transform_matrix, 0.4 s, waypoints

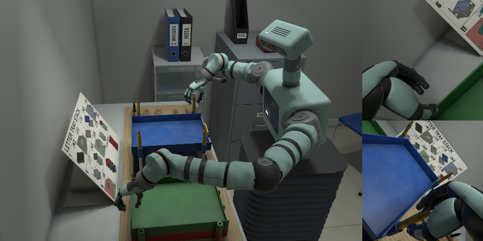R 410 -150 226, 5 3 -100, 97 25 6, 27, tips 13 20 104, 17 59 105, 3 61 105. L 662 371 132, 0 0 -100, -100 -6 0, 28, tips 13 -19 104, 18 -60 105, 4 -59 105. Base. Camera 564 1072 888, -7 -85 -53, -100 6 3
right matrix: -0.254 0.966 0.053 0.410 0.967 0.252 0.030 -0.150 0.016 0.058 -0.998 0.226; gripper: 0.027; thumb: 0.013 0.020 0.104; index: 0.017 0.059 0.105; middle: 0.003 0.061 0.105
left matrix: 0.064 -0.998 0.001 0.662 -0.998 -0.064 -0.004 0.371 0.004 -0.001 -1.000 0.132; gripper: 0.028; thumb: 0.013 -0.019 0.104; index: 0.018 -0.060 0.105; middle: 0.004 -0.059 0.105
base: 0.000 0.000 0.000

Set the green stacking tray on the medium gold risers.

right matrix: -0.253 0.966 0.052 0.404 0.967 0.252 0.030 -0.119 0.015 0.058 -0.998 0.272; gripper: 0.028; thumb: 0.013 0.019 0.104; index: 0.017 0.060 0.105; middle: 0.003 0.059 0.105
left matrix: 0.064 -0.998 0.001 0.662 -0.998 -0.064 -0.003 0.371 0.003 -0.001 -1.000 0.131; gripper: 0.029; middle: 0.003 -0.059 0.105
base: 0.000 0.001 0.000
